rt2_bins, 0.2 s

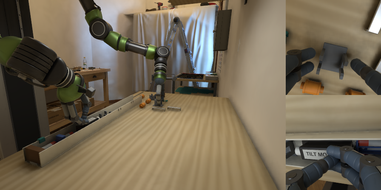R 416 -110 49, 0 30 -96, 0 -96 -30, 0, tips 0 0 142, 12 -1 144, -12 -1 144. L 551 298 31, -1 3 -100, 18 -98 -3, 52, tips 0 34 145, 12 -34 146, -12 -36 147. Base. Camera 781 -494 246, -37 90 -22, 93 38 0

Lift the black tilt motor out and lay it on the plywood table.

0 128 128 128 128 128 128 255 128 128 128 128 128 128 128 128 128 128 128 144 128 128 128 136 128 128 128 128 128 128 128 129 128 128 128 128
